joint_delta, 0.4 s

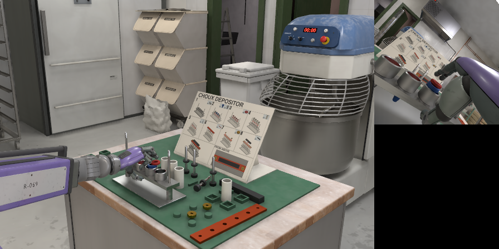R joints -27 74 20 -102 -31 109, 700 220 1013, 71 -5 -70, 70 -4 71, 76, tips 14 2 122, 24 93 122, 7 93 123, -9 31 79, -18 32 70. Torso joints 712. Base. Camera -36 -784 1550, 65 70 -30, 74 -68 0

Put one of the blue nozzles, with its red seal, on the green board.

R511552504776519233491t501508500i499496501m500496500r500500499l501500499 B500500500
